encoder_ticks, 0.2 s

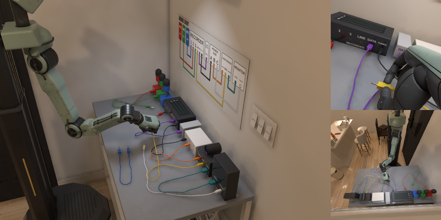R joints 32 11 110 33 -90 -11, 580 -140 862, 7 35 -93, 99 -9 4, 0, tips 22 42 128, 25 67 131, 8 54 76, -13 52 67. Torso joints 601. Base. Camera 211 -1566 1894, 26 81 -52, 95 -32 -1
2415,2170,3298,2421,1029,1920,0,22,42,128,25,67,131,8,54,76,-13,52,67,601,0,0,2048

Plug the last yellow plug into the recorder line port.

2381,2136,3333,2383,1077,2000,0,24,58,120,28,53,122,8,53,77,-13,52,67,601,0,0,2048
